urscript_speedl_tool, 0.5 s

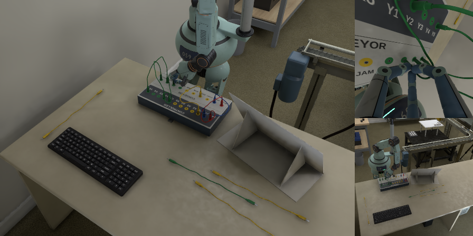R -20 1046 1299, -56 74 36, -52 -66 54, 4, tips 0 -15 146, 6 0 140, -8 0 141. Base. Camera 1147, 0 71 70, 100 0 0

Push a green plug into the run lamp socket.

speedl(in_tool([0.001, 0.003, -0.002, 0.00, 0.00, 0.00]), a=5)
rq_move(241)
set_thumb([0.000, 0.000, 0.000])
set_index([0.000, 0.000, 0.000])
set_middle([0.000, 0.000, 0.000])
set_base([0.000, 0.000, 0.000])
